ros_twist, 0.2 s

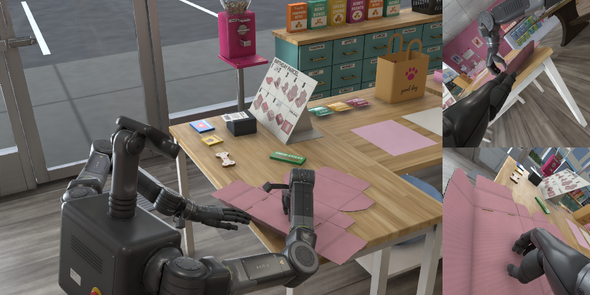R 681 -20 777, 0 0 -100, 62 79 0, 29, tips 15 24 124, 21 67 125, 4 69 125, -12 71 122, -28 73 110. L 457 76 758, 25 -16 -96, -81 51 -30, 29, tips 56 -104 74, 27 -143 96, 4 -153 102, -17 -143 96, -39 -120 89. Base. Camera -402 -910 1738, 60 67 -45, 73 -69 -5

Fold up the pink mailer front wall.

right_twist: {linear: {x: 0.000, y: 0.002, z: 0.002}, angular: {x: 0.00, y: 0.00, z: 0.00}}
right_gripper: {position: 0.014}
right_thumb: {thumb_x: 0.000, thumb_y: -0.004, thumb_z: 0.005}
right_index: {index_x: 0.000, index_y: 0.000, index_z: 0.000}
right_middle: {middle_x: 0.000, middle_y: 0.000, middle_z: 0.000}
right_ring: {ring_x: 0.000, ring_y: 0.000, ring_z: 0.000}
right_little: {little_x: 0.000, little_y: 0.000, little_z: 0.000}
left_twist: {linear: {x: 0.046, y: 0.000, z: 0.054}, angular: {x: 0.12, y: 0.21, z: 0.08}}
left_gripper: {position: 0.029}
left_thumb: {thumb_x: 0.000, thumb_y: 0.000, thumb_z: 0.000}
left_index: {index_x: 0.000, index_y: 0.000, index_z: 0.000}
left_middle: {middle_x: 0.000, middle_y: 0.000, middle_z: 0.000}
left_ring: {ring_x: -0.001, ring_y: -0.006, ring_z: 0.000}
left_little: {little_x: -0.004, little_y: -0.014, little_z: -0.013}
cmd_vel: {linear: {x: 0.000, y: 0.000}, angular: {z: 0.00}}
